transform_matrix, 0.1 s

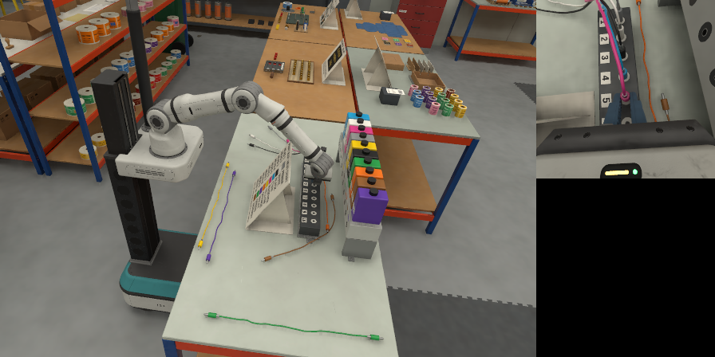R 722 -13 91, 0 57 -82, 100 1 0, 13. Base. Camera 599 -1275 1066, -5 78 -62, 99 12 7
matrix: -0.010 1.000 -0.002 0.722 0.819 0.009 0.574 -0.013 0.574 0.004 -0.819 0.091; gripper: 0.013
base: 0.000 0.000 0.000

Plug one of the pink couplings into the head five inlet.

matrix: -0.010 1.000 -0.002 0.723 0.819 0.010 0.574 -0.013 0.574 0.004 -0.819 0.088; gripper: 0.000
